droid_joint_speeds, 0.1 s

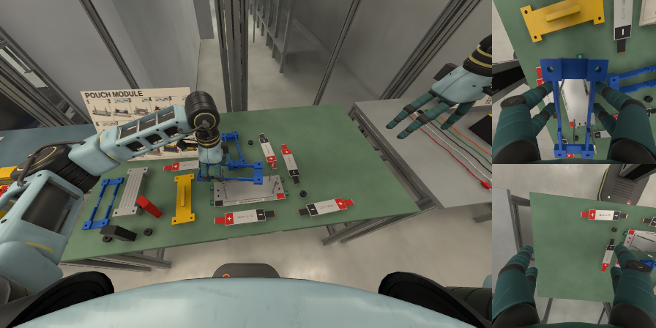R joints 90 73 -65 90 -90 115 92, 449 -440 340, 0 0 -100, -25 97 0, 112, tips 19 -66 131, 19 66 131, -19 66 131, -19 -66 131. L joints 69 35 -71 110 -104 102 68, 423 96 175, -1 1 -100, 100 -6 -1, 54, tips 19 35 131, 19 -35 131, -19 -35 131, -19 35 131. Torso joints 781. Base. Head 0 54. Camera 127 -1 621, 58 0 -81, 0 -100 0

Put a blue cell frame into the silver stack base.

[-0.01, 0.01, 0.00, 0.01, 0.00, -0.01, 0.01, 0.00, 0.000, 0.000, 0.000, 0.000, 0.000, 0.000, 0.000, 0.000, 0.000, 0.000, 0.000, 0.000, 0.11, -0.38, -0.12, -0.22, 0.02, -0.02, 0.55, 0.65, 0.000, 0.000, 0.000, 0.000, 0.000, 0.000, 0.000, 0.000, 0.000, 0.000, 0.000, 0.000, 0.003, 0.000, 0.000, 0.00, 0.00, 0.00]
